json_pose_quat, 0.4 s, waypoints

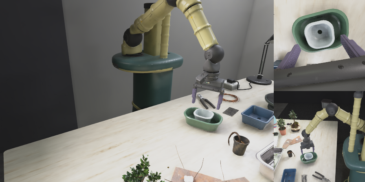R 10 543 112, 0 0 -100, 41 -91 0, 99. Camera 699 1033 506, -50 -77 -39, -84 54 1
{"arm": {"position": [0.010, 0.543, 0.112], "rotation": [0.002, -0.978, -0.208, 0.000], "gripper": 0.099}}

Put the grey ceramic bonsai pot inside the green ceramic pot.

{"arm": {"position": [0.009, 0.541, 0.158], "rotation": [0.001, -0.978, -0.208, 0.000]}}
